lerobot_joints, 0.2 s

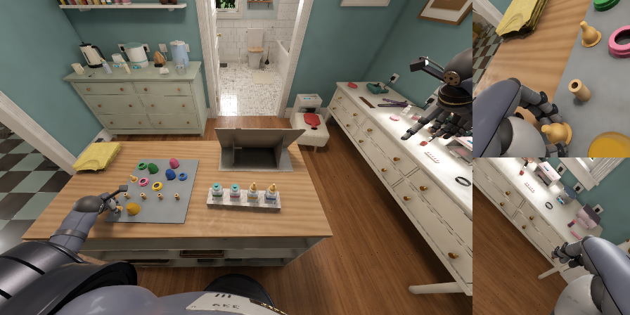R joints 103 56 -92 83 59 -100 85, 604 -453 405, 0 0 -100, 43 -90 0, 96, tips 15 -12 123, 21 106 124, 4 106 125, -13 107 122, -28 104 102. L joints -29 35 29 99 16 -59 48, 320 607 28, 0 0 -100, -54 -84 0, 20, tips 15 -27 124, 24 -62 126, 7 -62 126, -10 -40 66, -22 -39 59. Torso joints 846. Base. Camera 128 16 706, 66 14 -74, 20 -98 0
{"right_j1.pos": 103.4, "right_j2.pos": 55.7, "right_j3.pos": -91.6, "right_j4.pos": 82.7, "right_j5.pos": 58.6, "right_j6.pos": -99.8, "right_j7.pos": 85.3, "right_grip.pos": 100, "right_thumb_x.pos": 15.0, "right_thumb_y.pos": -12.0, "right_thumb_z.pos": 123.1, "right_index_x.pos": 21.1, "right_index_y.pos": 105.7, "right_index_z.pos": 124.2, "right_middle_x.pos": 4.0, "right_middle_y.pos": 106.2, "right_middle_z.pos": 125.3, "right_ring_x.pos": -12.5, "right_ring_y.pos": 106.7, "right_ring_z.pos": 121.6, "right_little_x.pos": -28.2, "right_little_y.pos": 104.4, "right_little_z.pos": 102.2, "left_j1.pos": -28.7, "left_j2.pos": 35.4, "left_j3.pos": 28.7, "left_j4.pos": 99.2, "left_j5.pos": 15.9, "left_j6.pos": -59.2, "left_j7.pos": 48.3, "left_grip.pos": 21, "left_thumb_x.pos": 15.3, "left_thumb_y.pos": -27.1, "left_thumb_z.pos": 124.5, "left_index_x.pos": 24.1, "left_index_y.pos": -62.0, "left_index_z.pos": 125.8, "left_middle_x.pos": 6.7, "left_middle_y.pos": -62.2, "left_middle_z.pos": 125.8, "left_ring_x.pos": -10.0, "left_ring_y.pos": -40.3, "left_ring_z.pos": 65.9, "left_little_x.pos": -21.8, "left_little_y.pos": -39.4, "left_little_z.pos": 59.2, "t1.pos": 845.6, "forward.pos": 0.0, "left.pos": 0.0, "turn_left.pos": 0.0}

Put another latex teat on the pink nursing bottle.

{"right_j1.pos": 103.4, "right_j2.pos": 55.7, "right_j3.pos": -91.6, "right_j4.pos": 82.7, "right_j5.pos": 58.6, "right_j6.pos": -99.8, "right_j7.pos": 85.3, "right_grip.pos": 100, "right_thumb_x.pos": 14.9, "right_thumb_y.pos": -11.9, "right_thumb_z.pos": 123.1, "right_index_x.pos": 21.1, "right_index_y.pos": 105.6, "right_index_z.pos": 124.3, "right_middle_x.pos": 3.9, "right_middle_y.pos": 106.2, "right_middle_z.pos": 125.3, "right_ring_x.pos": -12.6, "right_ring_y.pos": 106.7, "right_ring_z.pos": 121.6, "right_little_x.pos": -28.2, "right_little_y.pos": 104.3, "right_little_z.pos": 102.2, "left_j1.pos": -28.5, "left_j2.pos": 35.7, "left_j3.pos": 28.4, "left_j4.pos": 99.1, "left_j5.pos": 16.1, "left_j6.pos": -59.7, "left_j7.pos": 48.2, "left_grip.pos": 5, "left_thumb_x.pos": 15.3, "left_thumb_y.pos": -33.5, "left_thumb_z.pos": 123.0, "left_index_x.pos": 23.1, "left_index_y.pos": -59.7, "left_index_z.pos": 124.8, "left_middle_x.pos": 6.2, "left_middle_y.pos": -59.9, "left_middle_z.pos": 124.2, "left_ring_x.pos": -10.0, "left_ring_y.pos": -40.3, "left_ring_z.pos": 64.4, "left_little_x.pos": -21.3, "left_little_y.pos": -39.3, "left_little_z.pos": 58.7, "t1.pos": 845.6, "forward.pos": 0.0, "left.pos": 0.1, "turn_left.pos": 0.0}
